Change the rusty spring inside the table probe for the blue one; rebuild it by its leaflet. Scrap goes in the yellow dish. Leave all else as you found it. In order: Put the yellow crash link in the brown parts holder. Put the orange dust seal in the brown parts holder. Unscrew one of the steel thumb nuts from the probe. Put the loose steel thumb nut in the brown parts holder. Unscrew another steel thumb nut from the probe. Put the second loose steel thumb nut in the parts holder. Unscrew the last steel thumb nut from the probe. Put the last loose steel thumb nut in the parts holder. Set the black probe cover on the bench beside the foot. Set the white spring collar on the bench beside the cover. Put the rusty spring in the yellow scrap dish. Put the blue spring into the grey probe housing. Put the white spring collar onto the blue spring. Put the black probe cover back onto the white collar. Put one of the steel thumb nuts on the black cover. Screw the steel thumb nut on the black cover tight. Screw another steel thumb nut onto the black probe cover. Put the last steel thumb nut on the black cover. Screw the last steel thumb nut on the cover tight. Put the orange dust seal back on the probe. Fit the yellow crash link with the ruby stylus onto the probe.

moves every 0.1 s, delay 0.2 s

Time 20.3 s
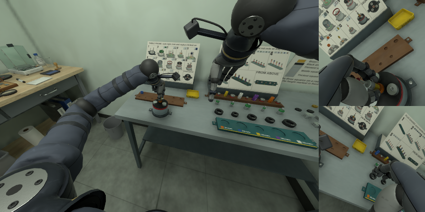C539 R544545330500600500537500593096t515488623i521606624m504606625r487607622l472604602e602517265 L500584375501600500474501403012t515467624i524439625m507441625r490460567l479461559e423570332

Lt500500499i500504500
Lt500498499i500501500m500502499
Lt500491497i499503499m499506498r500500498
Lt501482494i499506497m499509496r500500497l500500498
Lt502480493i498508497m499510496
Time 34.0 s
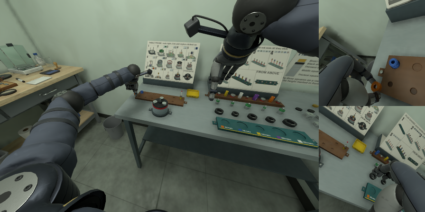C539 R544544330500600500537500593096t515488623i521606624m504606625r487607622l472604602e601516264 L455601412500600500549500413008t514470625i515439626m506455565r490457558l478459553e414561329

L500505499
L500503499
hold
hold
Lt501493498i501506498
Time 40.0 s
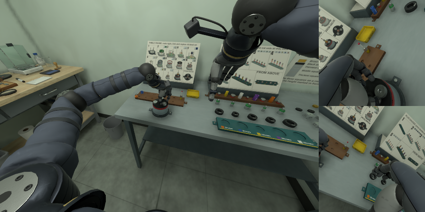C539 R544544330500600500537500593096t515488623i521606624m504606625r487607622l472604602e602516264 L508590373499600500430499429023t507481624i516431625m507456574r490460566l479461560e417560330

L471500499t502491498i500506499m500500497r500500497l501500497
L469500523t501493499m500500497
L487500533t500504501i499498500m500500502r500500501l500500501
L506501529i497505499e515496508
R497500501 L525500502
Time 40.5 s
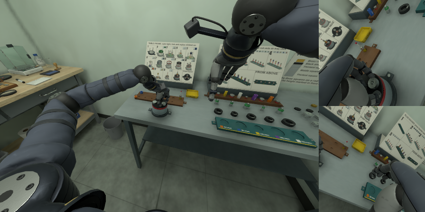C539 R544544330500600500537500593096t515488623i521606624m504606625r487607622l472604602e601516265 L502589371500600501429500430012t516470623i516429626m507456571r490460564l479461557e410561328

L530499477
R503499498 L514499467
L491498474t508492499
L472500500t502497499
R498500500 L469500523t500499500
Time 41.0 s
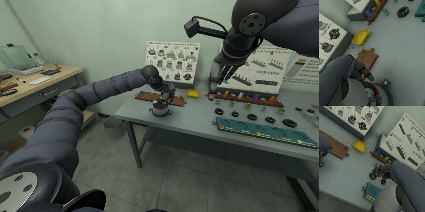C539 R544544330500600500537500593096t515488623i521606624m504606625r487607622l472604602e601516265 L510590366500600500429500429019t514478625i515431625m507456574r490460566l479461560e417560331

L487501532i500501500
R499500501 L510501525i500507499
L529500500
L531499477i500501500
L513498468e499497500
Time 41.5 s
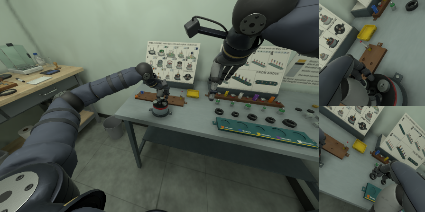C539 R544544330500600500537500593096t515488623i521606624m504606625r487607622l472604602e602516264 L506590375500600500429500429018t515477625i515430625m507456574r490460566l479461560e415561329

L490498474t509490499
L472500499t502497499
L469501522t500499500
L487501532
L510501526i500508499
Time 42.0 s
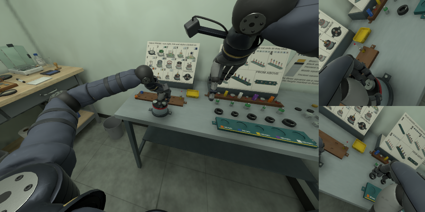C539 R544544330500600500537500593096t515488623i521606624m504606625r487607622l472604602e601516265 L504589367501600501429501430019t515475624i516425626m507456574r490460566l479461560e412560329

L529499500i500502500
L532499476
L513499468e499496500
L490499474t509491500e482496492
L471500499
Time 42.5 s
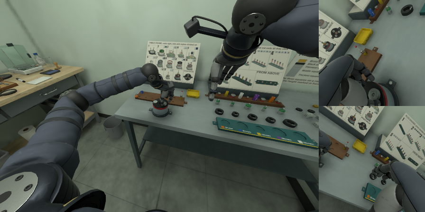C539 R544544330500600500537500593096t515488623i521606624m504606625r487607622l472604602e602516264 L511589369500600500429500430022t511481625i515431626m507456574r490460566l479461560e418560331

L468500523t501500500
R499501501 L487501532
L510502525i499508499
L529500500i500502500
L532499477
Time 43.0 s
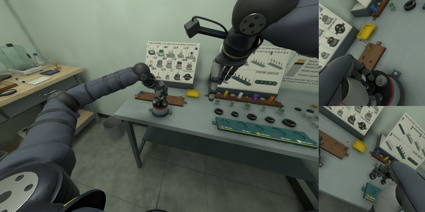C539 R544544330500600500537500593096t515488623i521606624m504606625r487607622l472604602e602516264 L503589374500600500429500429018t516476625i515430626m507456574r490460566l479461560e412560328

L513499468t504497500
L490499474t508490500i500499500
L471500499t502497500e475497488
L469501523t500499500e478497489
L488501532
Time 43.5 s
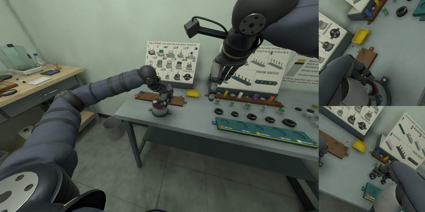C539 R544544330500600500537500593096t515488623i521606624m504606625r487607622l472604602e601516265 L507589365500600501429500429017t516475625i515431626m507456574r490460566l479461560e415560330

L510501525i499508499
L529500500
L532499477i500501500
L513499468
L490499474t509491499
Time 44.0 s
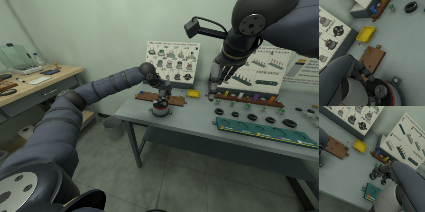C539 R544545330500600500537500593096t515488623i521606624m504606625r487607622l472604602e602516264 L509589373499600500430499429023t507481625i515431626m507456574r490460566l479461560e417560330

L471500499
L469500522t501500500
L487501532
L510501526t499501500i499508498e517497509
L529500500i500502499
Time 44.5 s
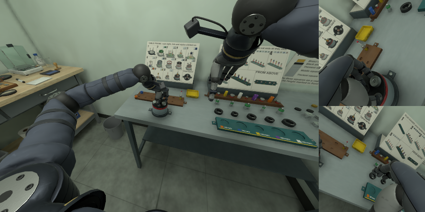C539 R544544330500600500537500593096t515488623i521606624m504606625r487607622l472604602e601516265 L501589371500600500429500429019t516476624i515427626m507456574r490460566l479461560e411560328

L532499477
L513499468t504497500
L490498474t509490500
L471500499t503496500
L468500523t501499500
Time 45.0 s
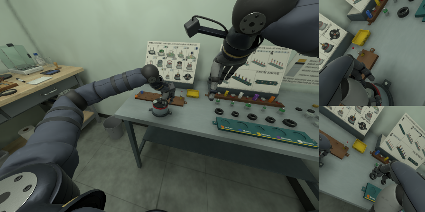C539 R544544330500600500537500593096t515488623i521606624m504606625r487607622l472604602e601516265 L510589366500600500429500429019t514477624i515431625m507456574r490460566l479461560e417560331

L487501532t499501500i499501500
L510501526i499508499
L529500501i500502500e522498511
L532499477e517497508
L513499467t504497500e500499500
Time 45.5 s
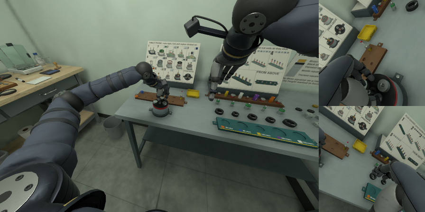C539 R544544330500600500537500593096t515488623i521606624m504606625r487607622l472604602e602516264 L506589375500600500429500429018t515477624i515431625m507456574r490460566l479461560e415560329

L490499473t509490500e482499492
L471500499t503496500
L468501522t501499500
L485500525t500501500i499501500
L503501514i499508499
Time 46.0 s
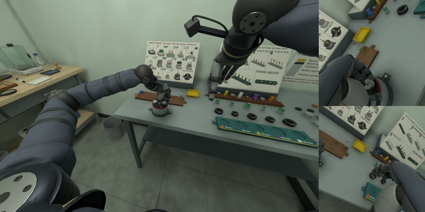C539 R544544330500600500537500593096t515488623i521606624m504606625r487607622l472604602e601516265 L504588367500600500429501430019t516475624i516425626m507456574r490460566l479461560e412559329

L513500500
L513500493i500501500
L507499494
hold
hold
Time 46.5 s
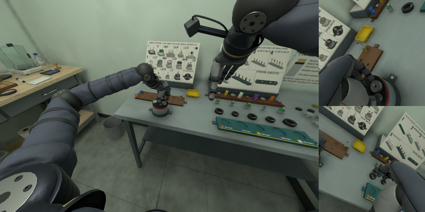C539 R544544330500600500537500593096t515488623i521606624m504606625r487607622l472604602e601516265 L506589371500600500429500429017t515476624i515431626m507456574r490460566l479461560e414559329

hold
L506500504
L512500507
L516500499
L516500488t500494500
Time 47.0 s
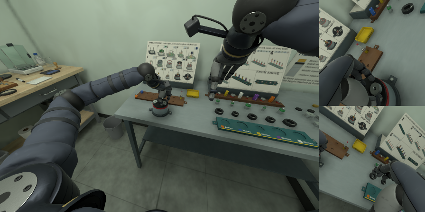C539 R544544330500600500537500593096t515488623i521606624m504606625r487607622l472604602e601516265 L508589372500600500429500429020t515479625i515431626m507456574r490460566l479461560e415559330

L503500480t502491499
L484500480t501495499
L470499500t500499500
L469500522t500501500e478496489
L488501532e500497500
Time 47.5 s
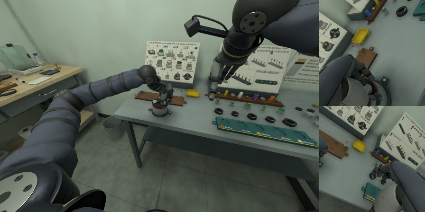C539 R544544330500600500537500593096t515488623i521606624m504606625r487607622l472604602e601516264 L507589365500600501429500429016t515474624i515431626m507456574r490460566l479461560e415560330

L510502526499500500500i500508499
L529501500i500502499
L531500476
L513498467
L490499474t509491500
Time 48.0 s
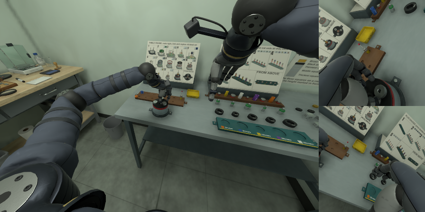C539 R544544330500600500537500593096t515488623i521606624m504606625r487607622l472604602e602516264 L509590373500600499429499429023t507482624i515431625m507456574r490460566l479461560e417560330

L472500500t502497500
L469501523
L487501532t499501500i499500500
L510501526i499508500e517496509
L529499501i500502500
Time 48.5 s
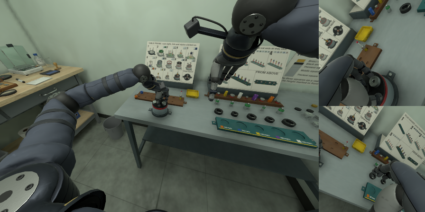C539 R544544330500600500537500593096t515488623i521606624m504606625r487607622l472604602e601516265 L501589371500600500429500430018t516475624i515427625m507456575r490460566l479461560e411560328

L531498477
L513499467t504497500
L490499474t509490500
L471500500t503496500
L468500523t501499500
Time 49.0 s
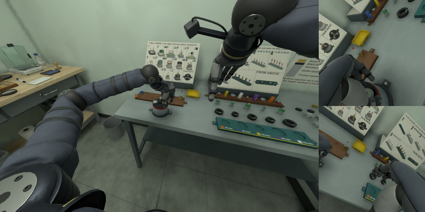C539 R544544330500600500537500593096t515488623i521606624m504606625r487607622l472604602e601516265 L510589366500600500429500430019t514477625i515431625m507456574r490460566l479461560e417560331

L488501532t499501500i499501500
L510502525i499508499
L529500500i500502500
L531499477e517498508
L513499468e499496500
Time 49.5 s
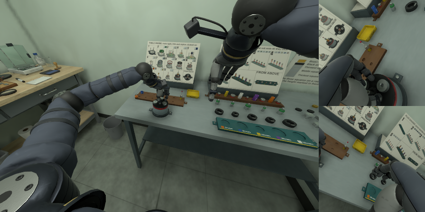C539 R544544330500600500537500593096t515488623i521606624m504606625r487607622l472604602e602516264 L506590375501600499429500430018t515477625i515431625m507456574r490460566l479461560e415560329

L490499474t509490500
L471500499t503497500
L468500523t501499500
L488501532
L510501526i499508499
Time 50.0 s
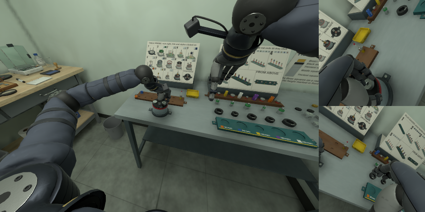C539 R544544330500600500537500593096t515488623i521606624m504606625r487607622l472604602e601516265 L504589367501600500428501430020t516475625i516425626m507456574r490460566l479461560e412559329

L529500500i500502500
L531499477
L513499467
L490499475t507491499
L471501500t501498500e473498487
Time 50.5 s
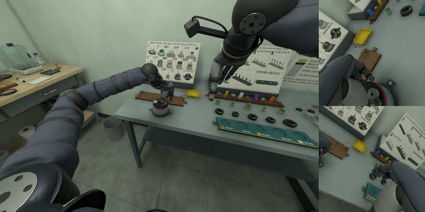C539 R544544330500600500537500593096t515488623i521606624m504606625r487607622l472604602e602516264 L511589369500600500429500430021t513480625i515431626m507456574r490460566l479461560e418560331

L468501523e478496489
L488501531i499501499e500498500
L512501524i500507499
L530499500i500501500
L532499477
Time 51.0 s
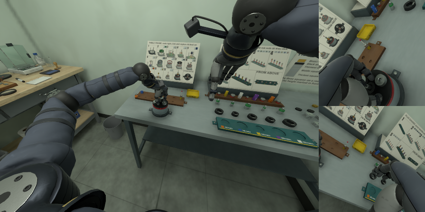C539 R544544330500600500537500593096t515488623i521606624m504606625r487607622l472604602e602517264 L503589374501600500429500430018t515476625i515430625m507456574r490460566l479461560e412559328

L512499468
L488500476t504491499
L471500500t501498499
L469500522
L488501531
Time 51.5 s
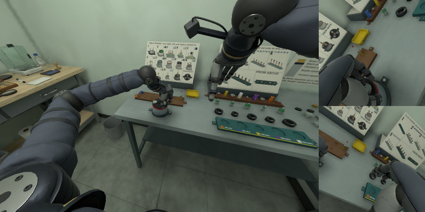C539 R544544330500600500537500593096t515488623i521606624m504606625r487607622l472604602e601516265 L507589365500600500429500430017t515475625i515430626m507456574r490460566l479461560e414560330

L512501524i500507498
L530499500i500502499e524497512
L532499477
L512499468
L488499475t505491500
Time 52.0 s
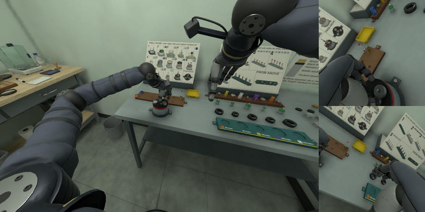C539 R544544330500600500537500593096t515488623i521606624m504606625r487607622l472604602e602516264 L509589373500600499429499429025t510484624i515431625m507456574r490460566l479461560e417560330

L471500500t501497500
L469501523t500499500
L488501531
L512501524t499501500
L529499500
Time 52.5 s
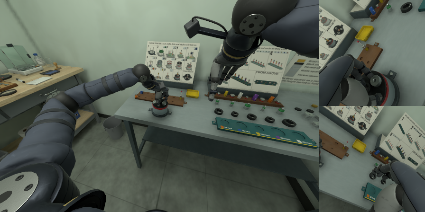C539 R544544330500600500537500593096t515488623i521606624m504606625r487607622l472604602e601516265 L501589371500600500429500429018t516475624i515428625m507456574r490460566l479461560e411560328

L532500478e517498508
L514499477e504495502
L494500489t505490499e491499496
L484500501t502497500e487501494
L486500508t501499500e489500495
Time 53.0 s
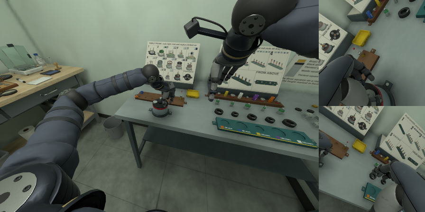C539 R544544330500600500537500593096t515488623i521606624m504606625r487607622l472604602e601516265 L510589369500600500429500430019t514477624i515431625m507456574r490460566l479461560e418559332

L492500507t500501500
hold
hold
hold
Lt500496500i500503500
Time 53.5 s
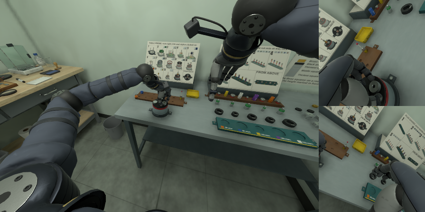C539 R544544330500600500537500593096t515488623i521606624m504606625r487607622l472604602e601516265 L506589370500600500429500430017t515476624i515431625m507456574r490460566l479461560e414559329

Li500504500
L501499500t500496500
Lt500496500i500504500
Lt500499500i500504500
Lt500501500i500504500
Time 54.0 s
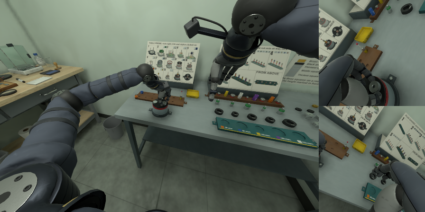C539 R544544330500600500537500593096t515488623i521606624m504606625r487607622l472604602e602516264 L506589370500600500429500430012t516473624i515434625m507456574r490460566l479461560e414559329

Lt500497499i500502499m500500499
Lt500491498i501505498m500500497r500499498l500500498
L500498499t500488497i501508497r500500497l501500497
L500491499t501490498i501508498m500500497
L500482501500499500500m500500497r500500497l501499497
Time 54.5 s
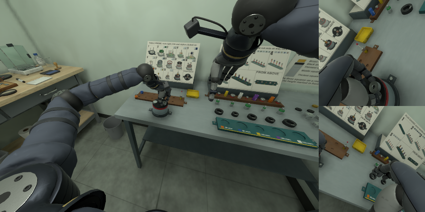C539 R544544330500600500537500593096t515488623i521606624m504606625r487607622l472604602e601516264 L506589370500600500429500430010t515471624i515436625m507456573r490459565l478461559e414559329

L502475505500494500500m500500497r500500497
L504473511500490500500m500500497l500500498
L509485526501488500500i501509498m500500497r500500497l500500498
L514502540500487500500
L517512547500487501500m500500497r500499497l500499498
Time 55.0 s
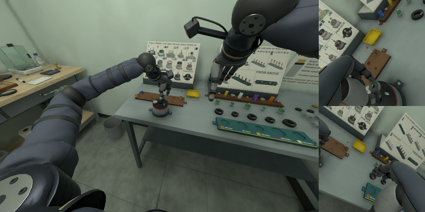C539 R544544330500600500537500593096t515488623i521606624m504606625r487607622l472604602e602516265 L507578374501600500436500423010t515470624i515436625m507456568r491460561l479460555e417556331

L517515547501487501500e534500510
L516520542501486500500m500500497l500499498e532500508
L513527535501485500500m500499498r499499499e529506505
L508534523501486500500
L504538512501488500500
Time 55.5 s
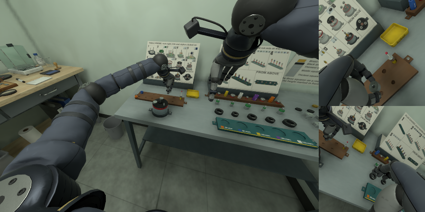C539 R544544330500600500537500593096t515488623i521606624m504606625r487607622l472604602e601516264 L516586398500600499458499409010t515471624i515436625m507456564r491459557l479459552e435555337

L501532505501491500500r500499499
L500523501501495500500
L501515500501498500500
L501511499
L500507499
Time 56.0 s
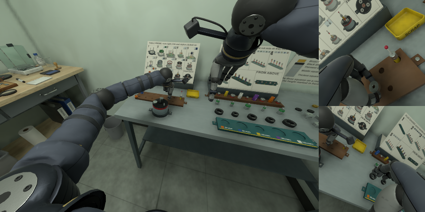C539 R544545330500600500537500593096t515488623i521606624m504606625r487607622l472604602e602516264 L517602403500600500473500404010t515471624i515436625m507455563r490458556l478459551e441562337

L499504500
hold
L500500500
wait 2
L500500500t501496499i501504499
Lt499500500i500501500
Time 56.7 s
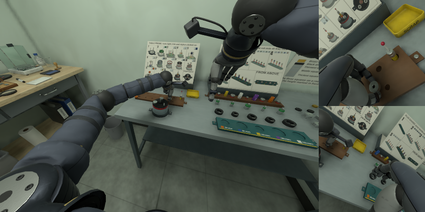C539 R544545330500600500537500593096t515488623i521606624m504606625r487607622l472604602e602516264 L517605403500600500473500404010t515471624i515436625m507455563r490458556l478459551e441564337

Lt500502500i500498500
Lt500503500i500497500
Lt500503500i500496500
Lm500500501r500500501
Lm500501505r500502503l501502503
Lt500501500m499500506r500502506l500502505
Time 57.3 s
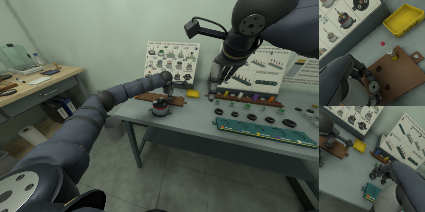C539 R544545330500600500537500593096t515488623i521606624m504606625r487607622l472604602e602516264 L517605403500600500473500404016t515474624i515432625m507455563r490458556l478459551e441564337

L500494499500499500500m499500506r500501504
L500482499500497500500m500500502
L499469498500494500500m500500502r500500502l500500502
Re500501500 L496459495500490500500m500500502e502478501
L489458488500488500500r500500502l501500502
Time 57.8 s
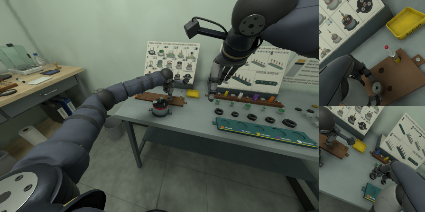C539 R544545330500600500537500593096t515488623i521606624m504606625r487607622l472604602e602516264 L517600402500600500476500403017t515475624i515430626m506456570r490459562l478461556e442562337

L480465478500486500500m500500502r500500502l501500502
L473475469500486500500m500500502r500500502
L469483465499487500500r500500502
L468489463499488500500m500500502l500500501e469496493
L468491463499488500500e470495492
